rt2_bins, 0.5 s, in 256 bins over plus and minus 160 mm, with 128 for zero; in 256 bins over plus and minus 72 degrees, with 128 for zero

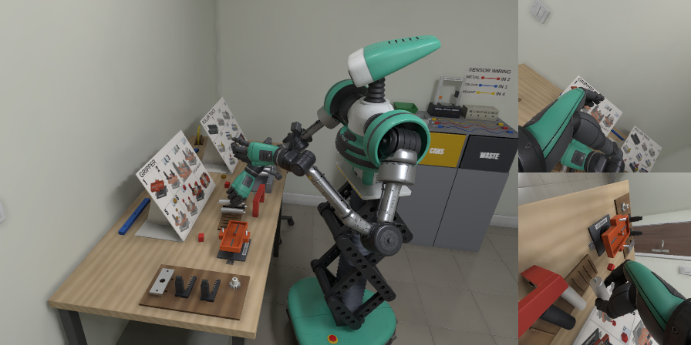R 518 -25 926, 53 -33 -78, 29 94 -20, 10, tips 15 29 124, 15 63 125, 7 43 66, -10 41 58, -21 40 53. L 460 78 1226, 9 -99 -10, -100 -9 -2, 96, tips 15 12 123, 21 -106 124, 4 -106 125, -13 -107 122, -28 -104 102. Base. Camera 629 1160 1686, -16 -87 -47, -99 16 3

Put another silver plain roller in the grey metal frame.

0 101 64 178 139 138 126 255 128 132 126 129 124 126 128 129 126 127 129 126 128 129 127 128 128 128 128 128 128 0 128 128 128 128 128 128 128 128 128 128 128 128 128 128 128 128 128 128
